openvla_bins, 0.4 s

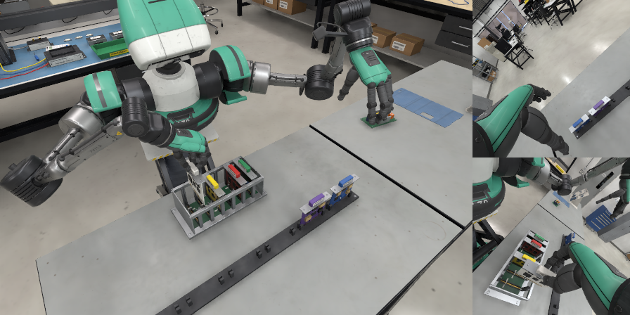R -113 19 755, 2 74 67, 87 -35 35, 9, tips 15 34 125, 24 57 126, 6 58 125, -10 43 56, -22 42 51. L 301 -125 727, 2 73 68, -43 -60 67, 96, tips 15 12 123, 21 -106 124, 4 -106 125, -13 -107 122, -28 -104 102. Camera 773, -2 -74 -68

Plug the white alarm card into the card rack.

114 130 139 129 118 118 0 128 128 128 128 128 128 128 128 128 128 128 128 128 128 128 128 128 128 128 128 128 255 128 128 128 128 128 128 128 128 128 128 128 128 128 128 128
